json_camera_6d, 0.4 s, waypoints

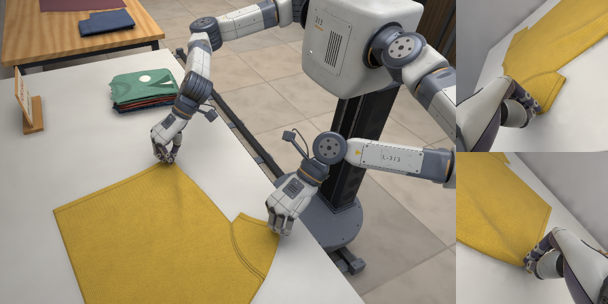R -168 21 947, -4 76 65, -80 36 -48, 0, tips 14 41 125, 22 48 125, 6 50 126, -12 47 122, -28 49 109. L 117 168 786, -5 76 65, 80 -36 48, 0, tips 12 -48 121, 23 -47 125, 3 -52 127, -12 -51 122, -27 -53 109. Base. Camera 685, 0 -74 -67
{"right": {"position": [-0.168, 0.021, 0.947], "rotation": [0.600, 0.539, -0.591, -0.799, 0.363, -0.480], "gripper": 0.000, "thumb": [0.014, 0.041, 0.125], "index": [0.022, 0.048, 0.125], "middle": [0.006, 0.050, 0.126], "ring": [-0.012, 0.047, 0.122], "little": [-0.028, 0.049, 0.109]}, "left": {"position": [0.117, 0.168, 0.786], "rotation": [-0.596, -0.541, 0.594, 0.802, -0.358, 0.479], "gripper": 0.000, "thumb": [0.012, -0.048, 0.121], "index": [0.023, -0.047, 0.125], "middle": [0.003, -0.052, 0.127], "ring": [-0.012, -0.051, 0.122], "little": [-0.027, -0.053, 0.109]}, "base": [0.000, 0.000, 0.000]}

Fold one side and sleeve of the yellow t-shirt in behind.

{"right": {"position": [-0.166, 0.020, 0.949], "rotation": [0.599, 0.540, -0.591, -0.799, 0.363, -0.479], "gripper": 0.000, "thumb": [0.021, 0.084, 0.098], "index": [0.018, 0.025, 0.112], "middle": [0.005, 0.037, 0.118], "ring": [-0.012, 0.047, 0.122], "little": [-0.028, 0.049, 0.109]}, "left": {"position": [0.118, 0.166, 0.788], "rotation": [-0.596, -0.541, 0.594, 0.802, -0.358, 0.479], "gripper": 0.000, "thumb": [0.011, -0.045, 0.122], "index": [0.025, -0.051, 0.126], "middle": [0.003, -0.052, 0.126], "ring": [-0.012, -0.051, 0.122], "little": [-0.027, -0.053, 0.109]}, "base": [0.000, 0.000, 0.000]}
